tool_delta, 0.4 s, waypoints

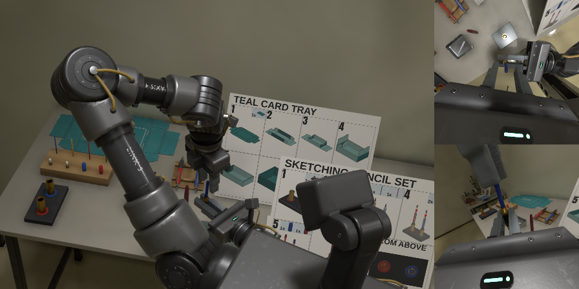R 51 1026 989, -72 0 69, 69 1 72, 10. L 61 952 981, 10 99 7, 59 0 -81, 34. Base. Camera 1950, 6 65 76, 100 -9 0

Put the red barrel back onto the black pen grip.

R500500500500500500497 L512465479500493492500
